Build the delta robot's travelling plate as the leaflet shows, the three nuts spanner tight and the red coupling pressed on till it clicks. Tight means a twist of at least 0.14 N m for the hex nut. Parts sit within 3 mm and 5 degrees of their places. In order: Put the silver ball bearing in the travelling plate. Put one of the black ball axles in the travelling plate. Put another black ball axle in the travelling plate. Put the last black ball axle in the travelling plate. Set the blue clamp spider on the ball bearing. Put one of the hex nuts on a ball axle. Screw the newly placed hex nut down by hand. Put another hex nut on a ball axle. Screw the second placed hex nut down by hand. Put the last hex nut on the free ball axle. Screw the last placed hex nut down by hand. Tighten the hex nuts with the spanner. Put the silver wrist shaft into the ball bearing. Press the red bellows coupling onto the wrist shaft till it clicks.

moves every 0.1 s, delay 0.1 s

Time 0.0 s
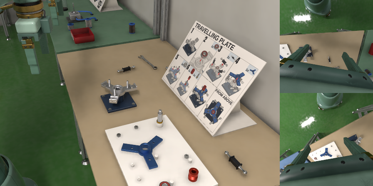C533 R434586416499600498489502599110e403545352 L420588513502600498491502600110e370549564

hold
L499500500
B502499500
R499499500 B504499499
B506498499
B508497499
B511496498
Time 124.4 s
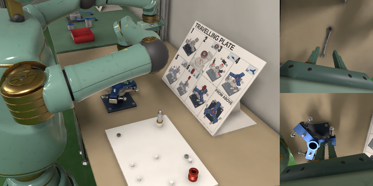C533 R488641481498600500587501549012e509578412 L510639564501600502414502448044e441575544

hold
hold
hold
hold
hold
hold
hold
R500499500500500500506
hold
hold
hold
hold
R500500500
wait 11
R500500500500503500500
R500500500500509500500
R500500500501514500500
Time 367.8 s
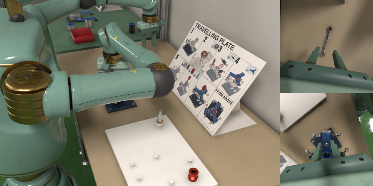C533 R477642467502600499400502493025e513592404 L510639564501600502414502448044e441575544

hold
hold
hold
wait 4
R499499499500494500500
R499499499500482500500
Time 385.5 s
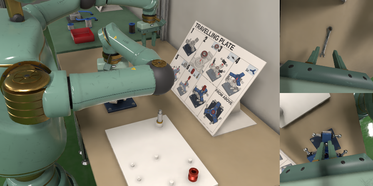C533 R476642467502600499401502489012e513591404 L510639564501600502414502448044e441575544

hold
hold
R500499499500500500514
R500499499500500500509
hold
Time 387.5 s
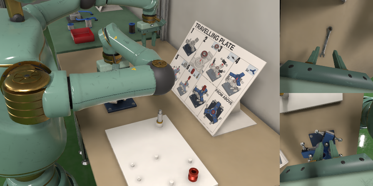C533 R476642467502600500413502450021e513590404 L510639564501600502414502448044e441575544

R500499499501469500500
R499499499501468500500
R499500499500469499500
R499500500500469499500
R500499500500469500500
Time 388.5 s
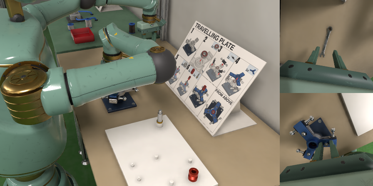C533 R476642467501600502512502401021e513580404 L510639564501600502414502448044e441575544

R499499499500469500500
R499499499500469500500
R500500500500469500500
R500500500500469500500
R500499500500468500500
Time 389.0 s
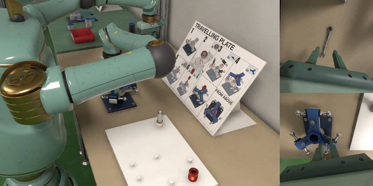C533 R476642466499600502564502423021e512576404 L510639564501600502414502448044e441575544

R499499500501468500500
R499500499501469500500
R500500499500469500500
R500499499500469500500
R500499500500468500500
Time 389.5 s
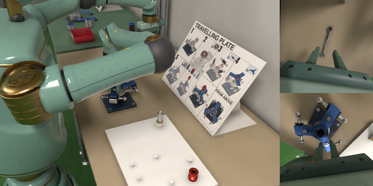C533 R476643466498600502596502471021e512573405 L510639564501600502414502448044e441575544

R500499500500474500500
R500499500500487500500
R499500500
R499500500500500500500
hold
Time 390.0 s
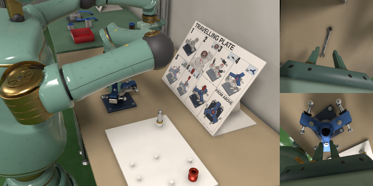C533 R477642466497600501600503506021e511571405 L510639564501600502414502448044e441575544

R500499499
hold
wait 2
R499500500500500500495
hold
R499500500500500500495
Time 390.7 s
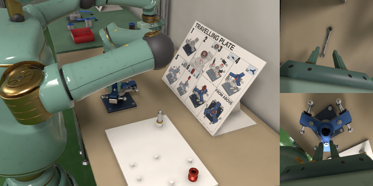C533 R477642466497600501600503506016e511571405 L510639564501600502414502448044e441575544

hold
R499499499500500500496
hold
hold
hold
hold
R500499500
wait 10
R500499500500508499500
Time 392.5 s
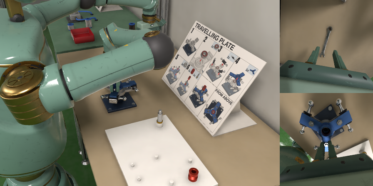C533 R477642466497600501600503506012e511571405 L510639564501600502414502448044e441575544

R500499500500523499500
R500499500500535500500
R500499500501540500500
R500499499501541500500
R500499499500540500500
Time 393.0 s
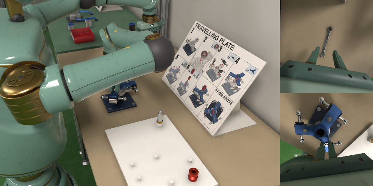C533 R476642466498600502593502462012e512573405 L510639564501600502414502448044e441575544

R500499499500540500500
R499499500500540500500
R499499500500541500500
R499499500500541500500
R499499499500540500500
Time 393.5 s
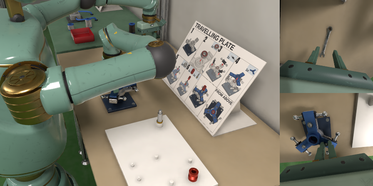C533 R476643466500600503535502406012e513578404 L510639564501600502414502448044e441575544

R499499499500540501500
R499499499500541501500
R499499499500541500500
R499499500500540500500
R499499500500540500500
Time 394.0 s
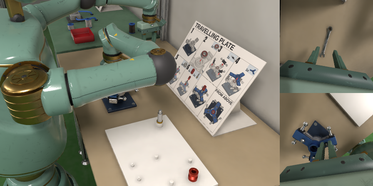C533 R476643467502600502469503405012e513582404 L510639564501600502414502448044e441575544

R499499500500540501500
R500499500500541501500
R500499500500541500500
R500500500500540500500
R500500500500540500500
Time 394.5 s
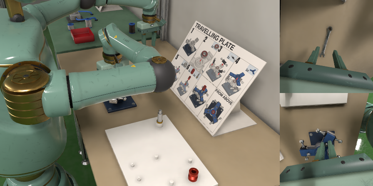C533 R476643467502600500413502451012e513588404 L510639564501600502414502448044e441575544

R500500500500533500500
R500500500500518500500
hold
hold
R500499500501499500514e499507499
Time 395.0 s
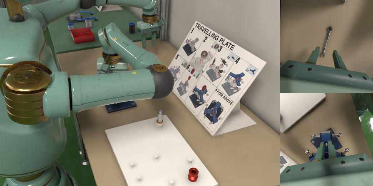C533 R476643467502600499400502495012e512594404 L510639564501600502414502448044e441575544

R500499500501499500509
hold
R499500499
hold
hold
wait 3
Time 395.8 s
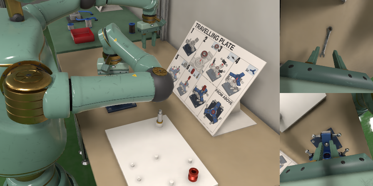C533 R477643467502600500400502494021e512596404 L510639564501600502414502448044e441575544

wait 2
R499500500500500500495
hold
R499500499500500500495
R500499499500500500495
R500499500500500500496
R500499500500500500496
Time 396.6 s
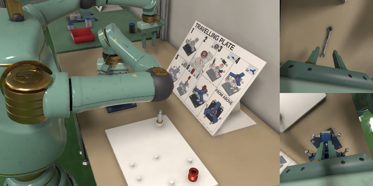C533 R476643467502600500400502494013e512596404 L510639564501600502414502448044e441575544

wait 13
R499499499
hold
hold
hold
R499499499500500500515
R499499499500500500509
hold
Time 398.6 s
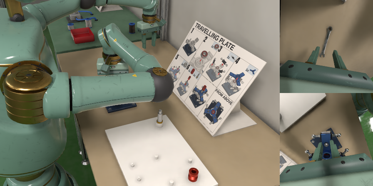C533 R476643467502600500400502494027e512596404 L510639564501600502414502448044e441575544

R500500500
hold
hold
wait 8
R499499500500494500500
R499499500500482500500
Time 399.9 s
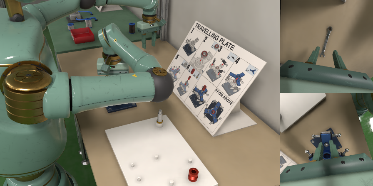C533 R476643467502600500400502493021e512595404 L510639564501600502414502448044e441575544

R500500500500472500500
R500500499500469500500
R500499499500469500500
R499499500500469499500
R500499500500469499500
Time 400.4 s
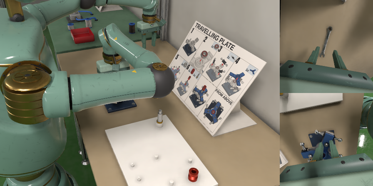C533 R476643467502600501413502450021e513592404 L510639564501600502414502448044e441575544

R499500499500468500500
R500500499500469500500
R500499499500469500500
R500499500500469500500
R499500500500468500500
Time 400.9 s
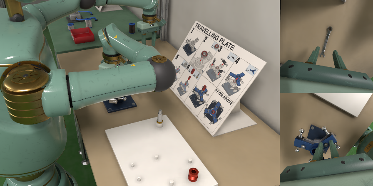C533 R476643467502600502455502411021e513586404 L510639564501600502414502448044e441575544

R499499500500468499500
R500499500500469499500
R500499500500469500500
R500499499499469500500
R499500499499469500500
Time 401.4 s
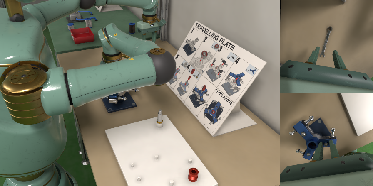C533 R476643466501600502512502401021e513581404 L510639564501600502414502448044e441575544

R499500500500469500500
R499500500500468500500
R499499500500468500500
R499499500500469500500
R500499500500469500500
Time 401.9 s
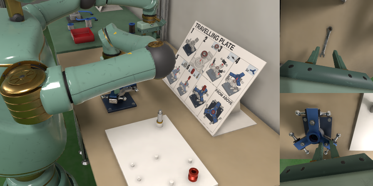C533 R476643466500600502565501424021e512577405 L510639564501600502414502448044e441575544

R500499499500469500500
R500499500500469500500
R500500500500469500500
R500500500500468499500
R500499499500468500500
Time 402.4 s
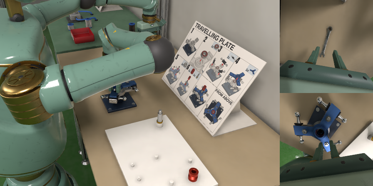C533 R476643466499600501597501477021e511572405 L510639564501600502414502448044e441575544

R499499499500475500500
R500499500500487500500
hold
hold
R499500499
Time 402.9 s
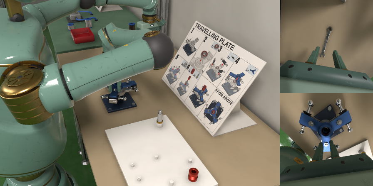C533 R477643466499600501600501506021e511571405 L510639564501600502414502448044e441575544

hold
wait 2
R500499500500500500495
hold
R499499499500500500495
R499500499500500500495
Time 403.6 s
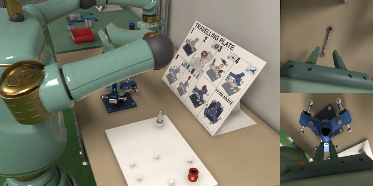C533 R477643466499600501600501506014e511571405 L510639564501600502414502448044e441575544

R500500500501500500496
R499500500500500500496
hold
hold
hold
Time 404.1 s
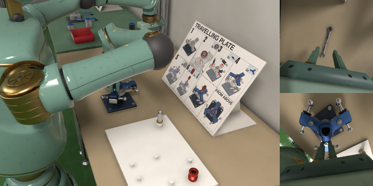C533 R477643466499600501600501506012e511571405 L510639564501600502414502448044e441575544

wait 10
R500500499
hold
hold
hold
R500500500500503500500
R500500500500509500500
R500500500500514500500
R500500500500516500500
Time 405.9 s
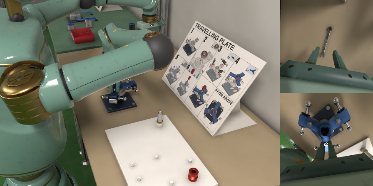C533 R476643466499600501600501498012e511571405 L510639564501600502414502448044e441575544

R500500500501516500500
R500500499501515500500
R500500499500515500500
R500499499500516500500
R499499500500516500500
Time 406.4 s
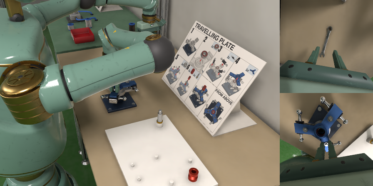C533 R476643466499600502595501469012e512573404 L510639564501600502414502448044e441575544

R499499500500516500500
R500499500500515500500
R500499500500515500500
R500499499500516500500
R500499500500516500500
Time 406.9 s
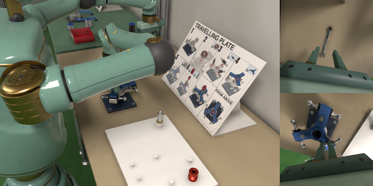C533 R476643466500600502582501443012e512575404 L510639564501600502414502448044e441575544

R500499500500516500500
R500499500500515500500
R500499500500515499500
R500499500500516499500
R500499499500513500500
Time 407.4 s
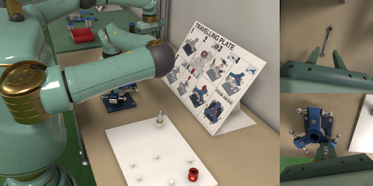C533 R476643466501600502562501422012e512576404 L510639564501600502414502448044e441575544

hold
R500499499500502500500
hold
hold
R500499500500506500500
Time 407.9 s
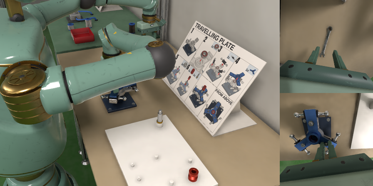C533 R476643466500600502555502416012e512577404 L510639564501600502414502448044e441575544

R499499500500521500500
R499500500500533500500
R500500500500537500500
R500500500500537500500
R500499500501537500500
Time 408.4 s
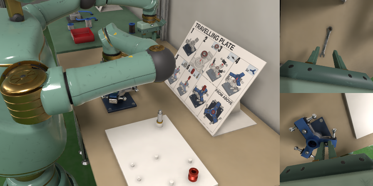C533 R475643466501600502510501400012e513580404 L510639564501600502414502448044e441575544

R500499500501538500500
R500499500500538500500
R500500500500538500500
R500500500500537500500
R500499499501538500500
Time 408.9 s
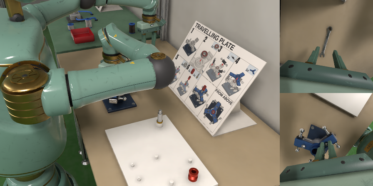C533 R476643467502600501444502417012e513585404 L510639564501600502414502448044e441575544

R500499499501538500500
R499499499500538501500
R499499499500538501500
R500499499500538500500
R500500499500531500500
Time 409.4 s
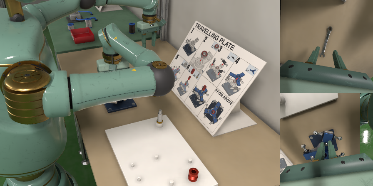C533 R476643468502600500404502473012e513591404 L510639564501600502414502448044e441575544

R499499499500489500500
hold
R499499500
hold
hold
R499499500500500500515
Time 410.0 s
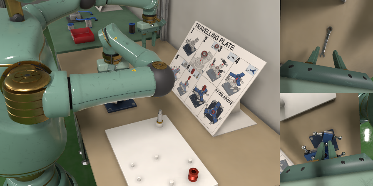C533 R476643467502600500404502470012e513591404 L510639564501600502414502448044e441575544

R499499500500500500509
hold
R500500499
hold
hold
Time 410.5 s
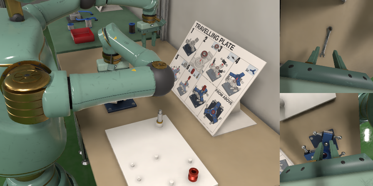C533 R476643467502600500404502470021e513591404 L510639564501600502414502448044e441575544

hold
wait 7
R499499500500495500500
R499499500500483500500
R500500500500473500500
R500500500500469500500
